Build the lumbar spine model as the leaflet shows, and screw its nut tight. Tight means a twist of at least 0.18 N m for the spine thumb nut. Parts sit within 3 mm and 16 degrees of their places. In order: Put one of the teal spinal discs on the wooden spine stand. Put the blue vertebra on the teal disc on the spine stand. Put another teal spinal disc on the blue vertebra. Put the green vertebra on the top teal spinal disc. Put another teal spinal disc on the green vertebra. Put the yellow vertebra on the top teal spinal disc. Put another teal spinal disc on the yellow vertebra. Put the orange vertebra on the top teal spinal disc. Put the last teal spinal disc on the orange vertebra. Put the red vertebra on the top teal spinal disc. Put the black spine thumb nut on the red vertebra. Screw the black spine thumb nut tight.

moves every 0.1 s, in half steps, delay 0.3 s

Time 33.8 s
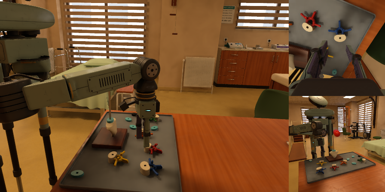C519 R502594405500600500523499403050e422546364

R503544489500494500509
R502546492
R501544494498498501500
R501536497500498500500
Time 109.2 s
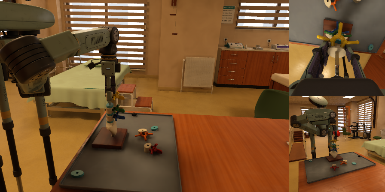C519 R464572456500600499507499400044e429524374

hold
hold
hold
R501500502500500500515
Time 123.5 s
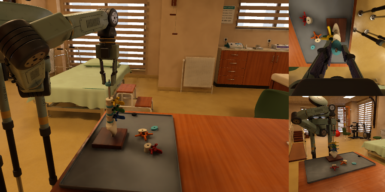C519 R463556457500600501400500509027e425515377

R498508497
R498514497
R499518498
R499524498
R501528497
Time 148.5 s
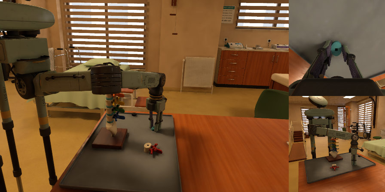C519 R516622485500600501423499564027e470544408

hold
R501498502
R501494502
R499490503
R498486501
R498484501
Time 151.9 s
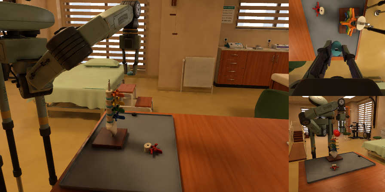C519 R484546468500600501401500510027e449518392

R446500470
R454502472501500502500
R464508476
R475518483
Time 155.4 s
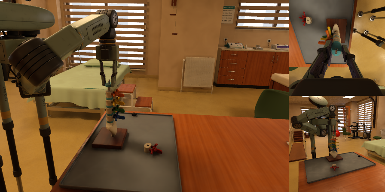C519 R463557456499600501400499507027e433525376

R500504500
hold
hold
hold
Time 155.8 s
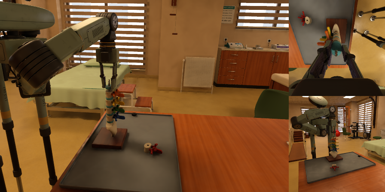C519 R463559456499600501400499507027e433526375

R500500500500500500515
hold
hold
hold
hold
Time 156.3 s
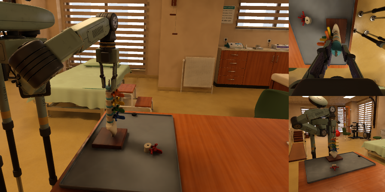C519 R463560456499600501400499507031e433526375

hold
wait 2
R500490500
R500476500
R500464500
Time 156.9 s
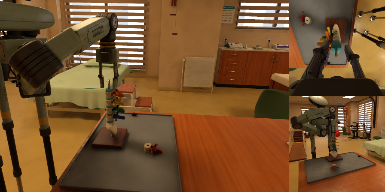C519 R463560456499600501400499507042e433526375

R501454497500498500500
R509448492500494500500
R520448490500488500504
R535468485498478501500e511494510
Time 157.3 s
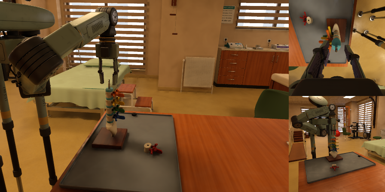C519 R463554456499600501400499507042e433524376

R548490479498468501506e503494505
R553502476500464500500e499494503
R553504476499466498500e498494501
R551508475499466498500e506504501
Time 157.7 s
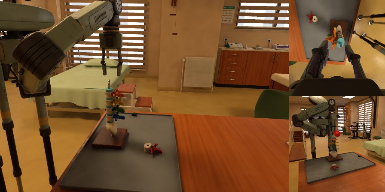C519 R469545453499600501400499494048e435522379

R551514475500466500504e508512497
R551522475502466499500e506510499
R548528479501466497500e500502500
R547536480499466498500e506512499
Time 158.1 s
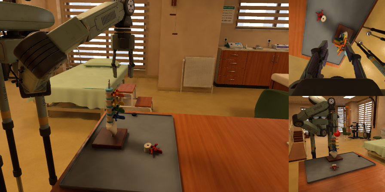C519 R480546448499600500405499468049e435521379

R544542480499466498500e514526496
R542548481499466498500e507516496
R540550482499466498500e502512496
R536548482502466499500e508526495
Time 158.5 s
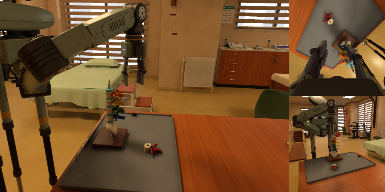C519 R491553443498600500416499445052e437524379

R534552483502466499500e513534494
R533558484499466498500e504518495
R528562487499466498500e500512496
R521566489500468500500e502526492
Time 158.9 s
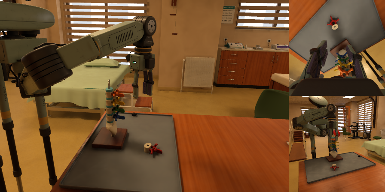C519 R500564439499600500434499425052e439529378

R519572493502470499500
R511572498501472497500
R503574501499474498500
R498576501500474500500
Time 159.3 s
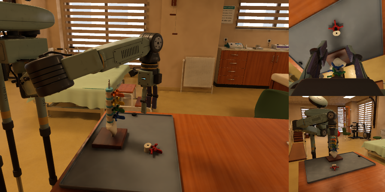C519 R505578436498600500454499411052e440534377

R498574501500476500500
R499572498500482500500
R500566500500490500500
R500552500500496500500
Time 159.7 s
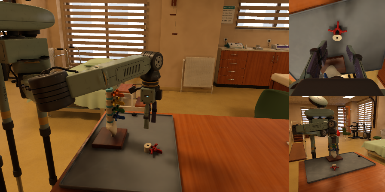C519 R506595436499600500473499404052e441543375

R500542500
R499532498
R499524498
R499514498
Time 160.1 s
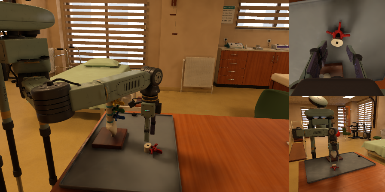C519 R506608436498600499480499402052e442551374

R500504500
hold
hold
R501502502
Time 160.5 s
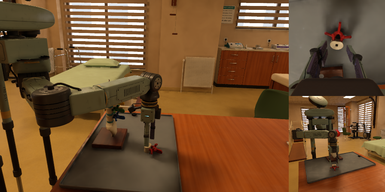C519 R506612436499600500480499402052e441553373

R503506501
R502512499
R502516499
R502518499
R503520501
R501522502
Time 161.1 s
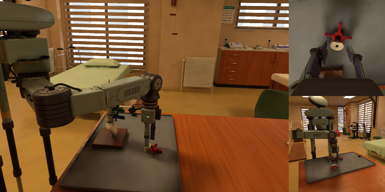C519 R506614436499600499480499402052e442554374

R501520502
R498516501
R498514501
R498510501
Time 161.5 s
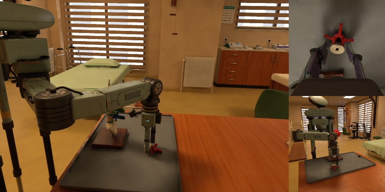C519 R507618436499600500480499402052e442556374

R500506500
hold
hold
R499500498
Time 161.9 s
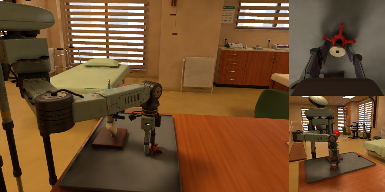C519 R507621436499600500480499402052e442558374

hold
hold
hold
R500500500500500500477
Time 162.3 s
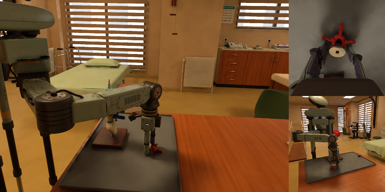C519 R506622436499600500480499402052e442558374

hold
hold
hold
hold
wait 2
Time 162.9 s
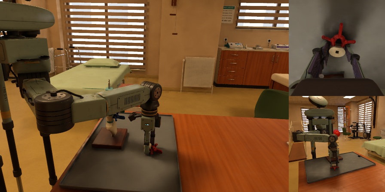C519 R506622436499600500480499402040e442558374

hold
hold
hold
hold
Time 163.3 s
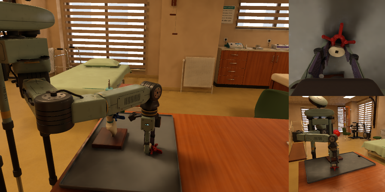C519 R506621436499600500480499402039e442558374

hold
R502498499
R502496499
R500494500
R500492500
R500490500
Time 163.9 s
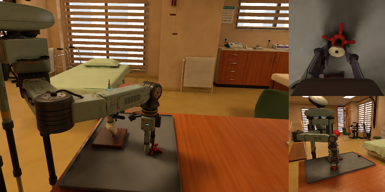C519 R507621436499600500480499402039e442558374

R500490500
R500494500
R500496500
hold
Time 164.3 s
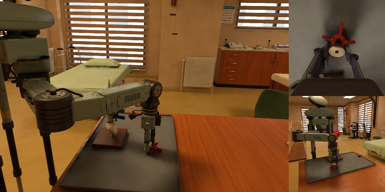C519 R507619436499600500480499402039e442557374

hold
hold
R500492500
R498482501
R498474501
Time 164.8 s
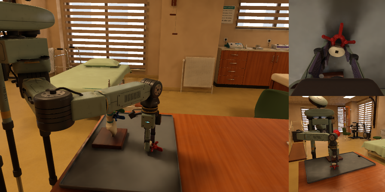C519 R507619436499600500480499402039e442556374

R500468500500498500500
R501460502500496500500
R501454502500496500500
R502442499500496500500
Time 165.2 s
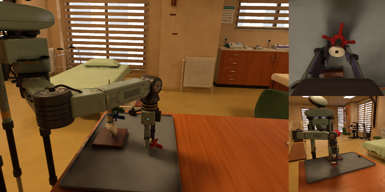C519 R506614436499600500480499402039e442555374

R502436499500494500500
R502436499500494500500
R500432500500496500500
R500434500500496500500
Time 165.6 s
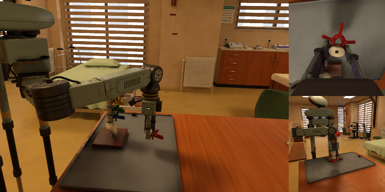C519 R507603436499600500484500401039e442549374

R501438502500494500500
R500436500500494500500
R497434499500494500500e494456509
R491434501498494501500e487442510
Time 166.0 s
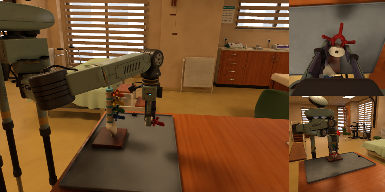C519 R507589436500600500488500401039e441542375

R487436506498494501500e487448510
R484440508500494500500
R480440510501492502500
R478442509501492502500
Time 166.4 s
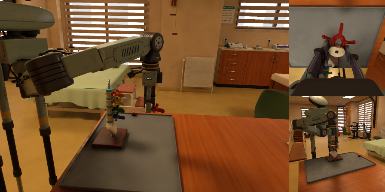C519 R506574436499600499492499400039e440533377

R476442508500492500500
R475444509500490500500
R472446513500490500500
R468446517500490500500
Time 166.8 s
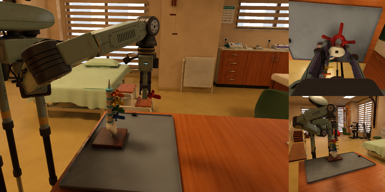C519 R501561438499600500498500400039e438526379

R462446519499492503500
R457454522499492503500
R452464525500494500500e483476503
R448476526500496500500e478478499
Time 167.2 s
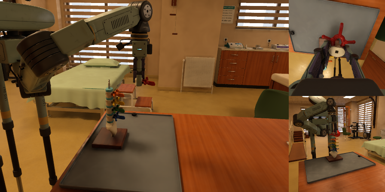C519 R495549441500600500505500400039e436521380

R441486527
R443496529501498502500e492500495
R444502528e497506495
R444504528e495502496
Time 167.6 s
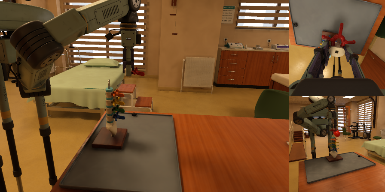C519 R484542447500600499509499400039e433516381

R448502526
R455506523
R464512518
R478518509
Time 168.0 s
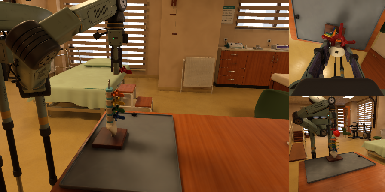C519 R471542453500600499510499401039e431515380

R489522505
R495522503
R498516501
R500508500
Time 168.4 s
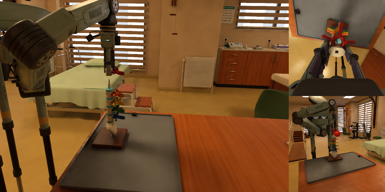C519 R464545456499600499510500401039e429515379

hold
hold
R502502499
R502506499
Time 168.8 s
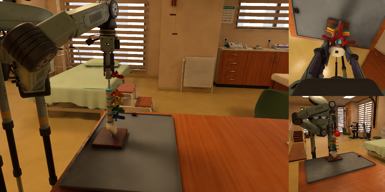C519 R464548456499600500510500400039e430517378

R502508499
R502506499
R500506500
R500508500
R500506500
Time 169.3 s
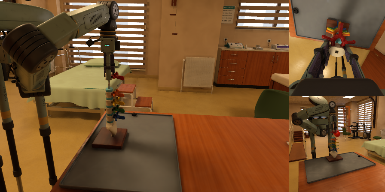C519 R464549456499600500510500401039e430517378

R499504498
hold
hold
hold
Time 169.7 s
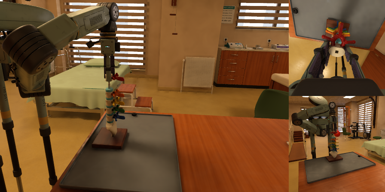C519 R464551456499600500510500400039e430518378

R498504501
R499506503e496496500
R501508502
R500508500
R500510500
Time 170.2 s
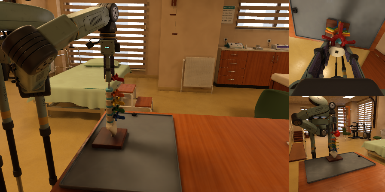C519 R464551456499600500510500401039e430518377

R500510500
R500510500
R499512498
R499510498
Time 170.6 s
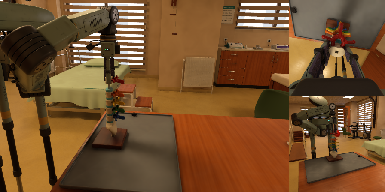C519 R464554456499600500510500401039e429518377

R502508499
hold
hold
hold
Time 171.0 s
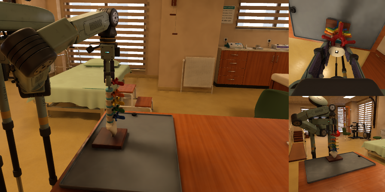C519 R464556456499600500510500401039e429520377

R500502500
R500506500
R500510500
R500512500
R500510500
R500508500
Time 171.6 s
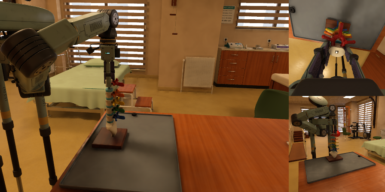C519 R464557456499600500510500401039e430520376

hold
hold
hold
R500500500500500500514
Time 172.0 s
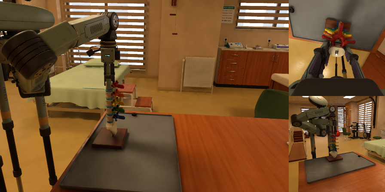C519 R464559456499600500510500401039e430521376

R500500500500500500512
hold
hold
hold
hold
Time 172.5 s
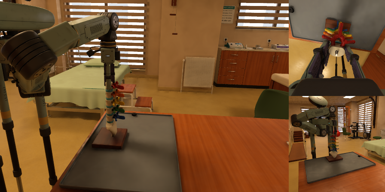C519 R464559456499600500510500401044e430521376

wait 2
R500492500
R500484500
R501476502
R501470502
